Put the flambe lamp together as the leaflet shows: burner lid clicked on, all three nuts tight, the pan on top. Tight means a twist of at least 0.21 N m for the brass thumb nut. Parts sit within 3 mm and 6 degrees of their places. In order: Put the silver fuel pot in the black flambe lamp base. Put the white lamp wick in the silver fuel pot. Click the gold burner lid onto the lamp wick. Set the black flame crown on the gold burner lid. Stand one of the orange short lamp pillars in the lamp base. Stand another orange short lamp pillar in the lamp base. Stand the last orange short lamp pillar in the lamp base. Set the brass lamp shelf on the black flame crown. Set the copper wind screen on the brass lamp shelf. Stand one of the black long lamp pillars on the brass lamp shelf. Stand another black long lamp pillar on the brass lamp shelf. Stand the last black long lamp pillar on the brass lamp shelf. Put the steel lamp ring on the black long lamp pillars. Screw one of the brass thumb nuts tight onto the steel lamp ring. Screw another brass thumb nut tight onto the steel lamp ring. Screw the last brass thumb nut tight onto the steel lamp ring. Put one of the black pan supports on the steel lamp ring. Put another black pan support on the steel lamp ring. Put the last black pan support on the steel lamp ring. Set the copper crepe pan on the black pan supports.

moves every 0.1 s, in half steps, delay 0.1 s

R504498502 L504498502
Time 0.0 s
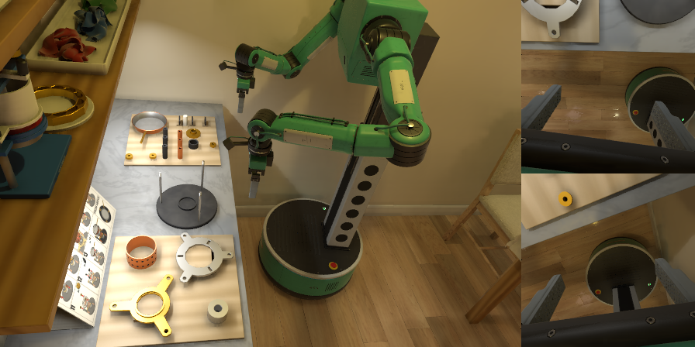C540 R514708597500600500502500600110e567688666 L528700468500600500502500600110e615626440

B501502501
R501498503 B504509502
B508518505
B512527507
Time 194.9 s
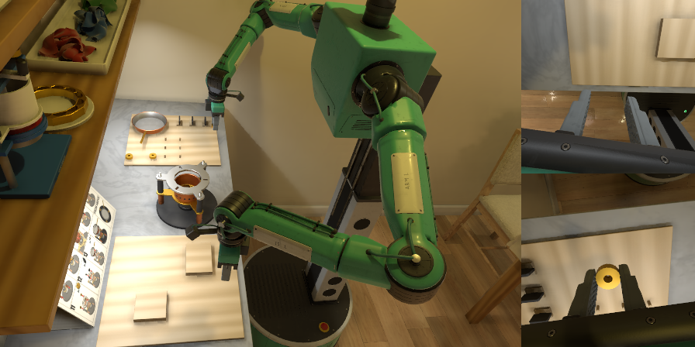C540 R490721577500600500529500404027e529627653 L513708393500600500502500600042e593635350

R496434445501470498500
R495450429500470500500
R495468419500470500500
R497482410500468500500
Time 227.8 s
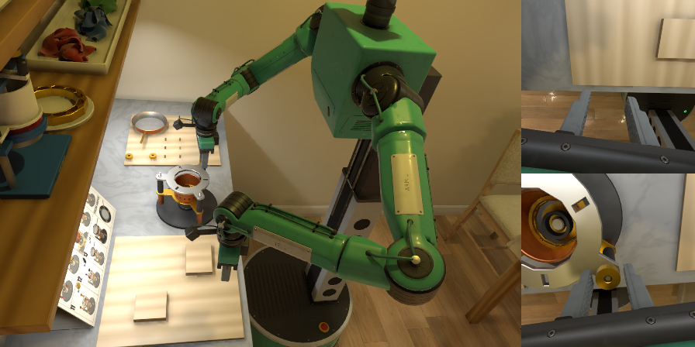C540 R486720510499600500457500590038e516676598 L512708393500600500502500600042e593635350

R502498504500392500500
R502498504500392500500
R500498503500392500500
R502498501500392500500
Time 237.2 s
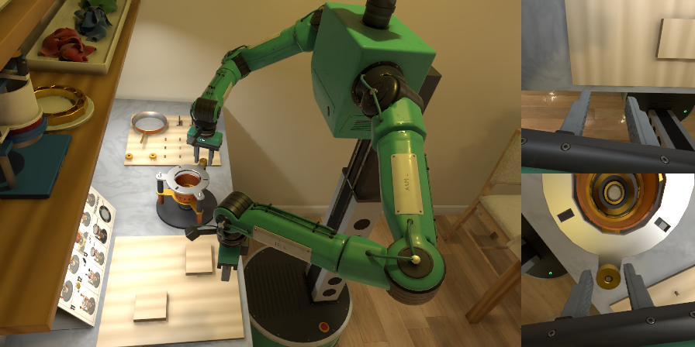C540 R486720510500600500401500490038e505663601 L512708393500600500502500600042e593635350

R500498503500392500500
R500498503500392500500
R503498502498392499500e474460498
R503498502498392499500
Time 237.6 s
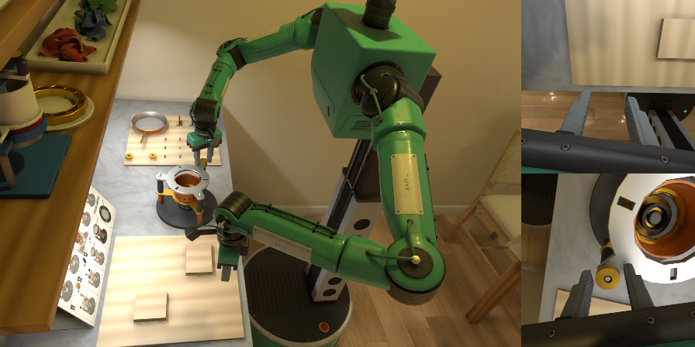C540 R486720510500600500432500427038e499654602 L512708393500600500502500600042e593635350

R500498503500392500500
R502498504500392500500
R502498501500392500500
R502498501500392500500
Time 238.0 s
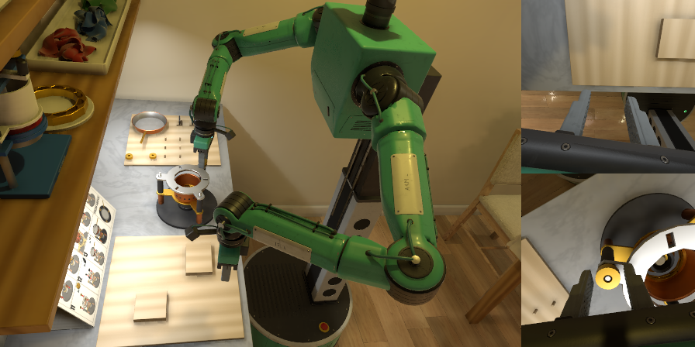C540 R486720510501600500507500400038e495647601 L512708393500600500502500600042e593635350

R502498501498392499500
R502498504498396499500
R500498503500402500500
R502498501500422500500
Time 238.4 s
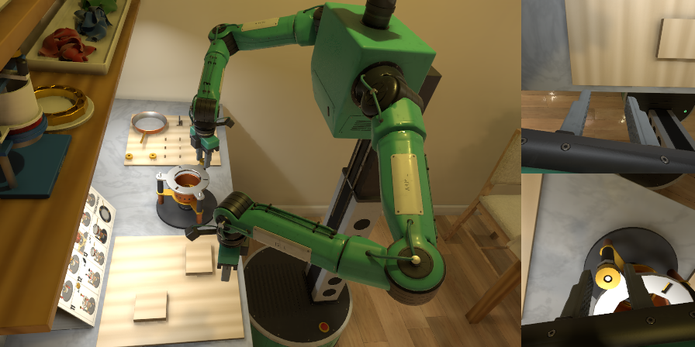C540 R485720510501600501577500436038e492641599 L512708393500600500502500600042e593635350

R503498502500446500500
R502498504499470502500
R503498502500488500500
hold
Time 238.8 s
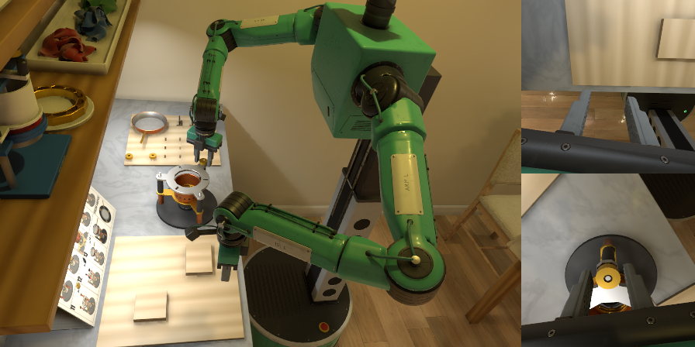C540 R485720510500600501594500467038e491639599 L512708393500600500502500600042e593635350

hold
R500500503497502500497
R500500503497500500508
R502498504500500500497
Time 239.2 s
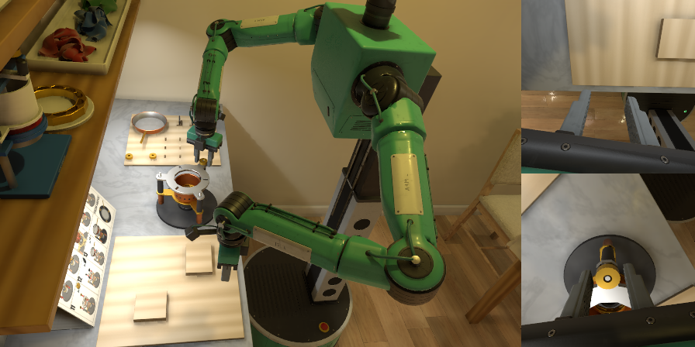C540 R485720510500600500594500467035e491639599 L512708392500600500502500600042e593635350

R503498502
R502498501500500500497
hold
R502498501500500500497
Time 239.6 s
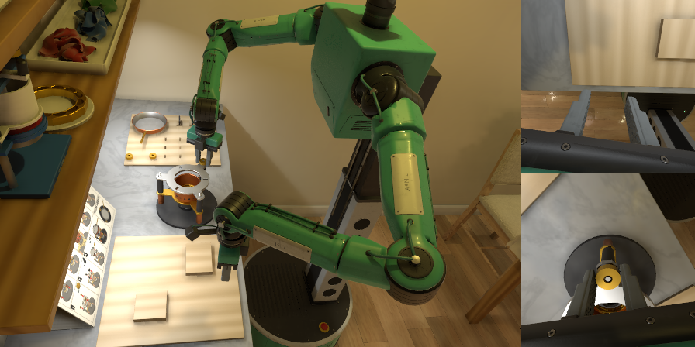C540 R485720510500600500594500467029e491639599 L512708393500600500502500600042e593635350

hold
hold
hold
R503500502500508500500
R503500502500522500500
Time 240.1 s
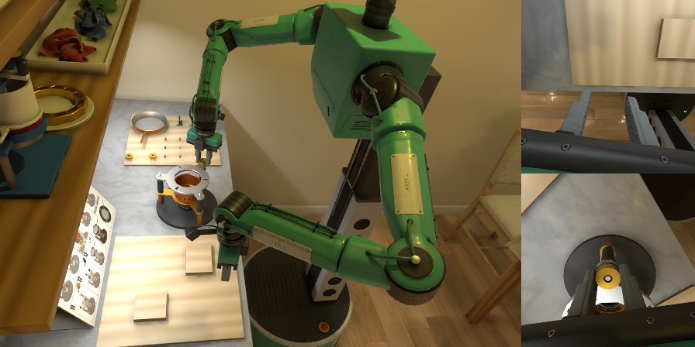C540 R485720510500600501594500465027e491639599 L512708393500600500502500600042e593635350

R503498502500544500500e502506501
R503498502499570502500
R503498502499590502500
R503498502500602500500
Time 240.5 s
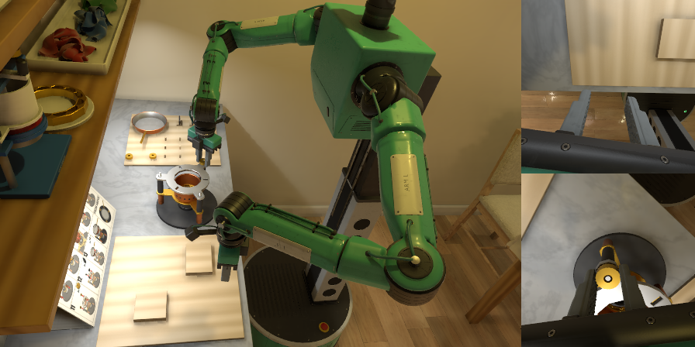C540 R485720510500600500573500431027e492642600 L512708393500600500502500600042e593635350

R503498502500606500500
R502498501500608500500
R502498501500608500500
R502498501500608500500
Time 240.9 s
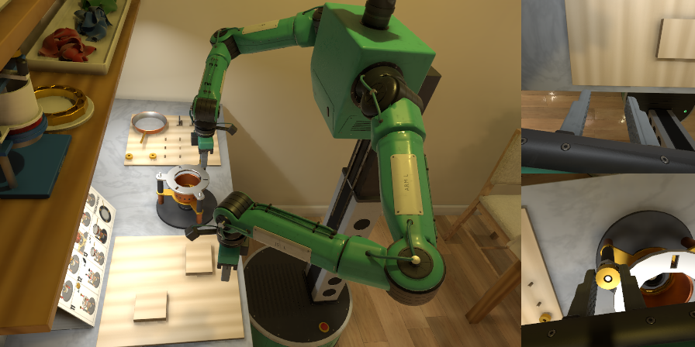C540 R485720510500600500501500400027e496650601 L512708393500600500502500600042e593635350

R502498501500610500500
R502498501500610500500
R502498501499608502500
R502498501499608502500e521530498
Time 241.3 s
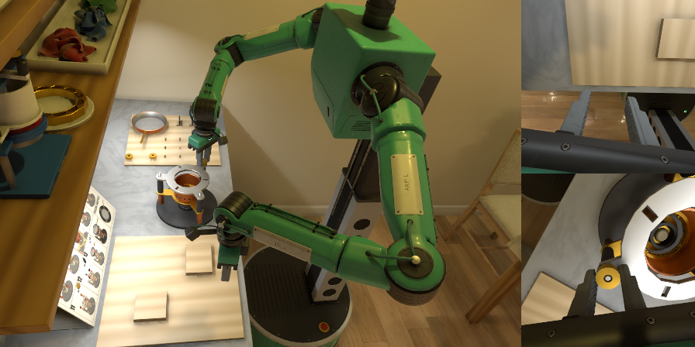C540 R485720510500600500427500432027e501657602 L512708393500600500502500600042e593635350

R502498501498608499500
R502498501498608499500
R502498501500610500500
R502498501500610500500
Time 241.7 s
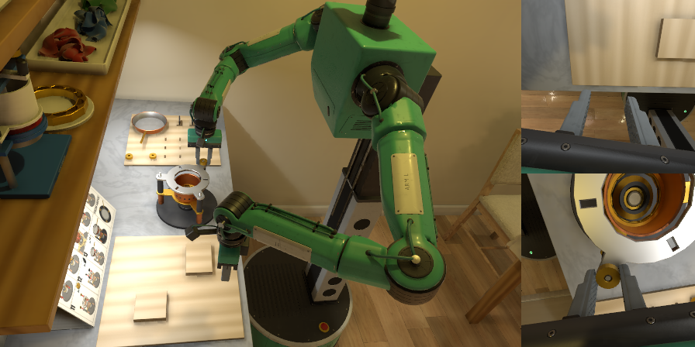C540 R486720510500600500402500518027e507665601 L512708393500600500502500600042e593635350

R500500500500608500500
R500500500500608500500e527536487
R500500500499608502500
R502500501499608502500
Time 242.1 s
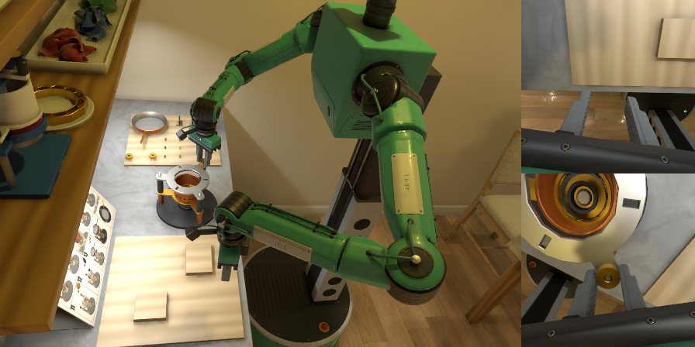C540 R486720510500600500438500578027e513673598 L513708393500600500502500600042e593635350

R502500501500610500500
R502500501500610500500
R502500501499608502500e537538477
R502500501499608502500
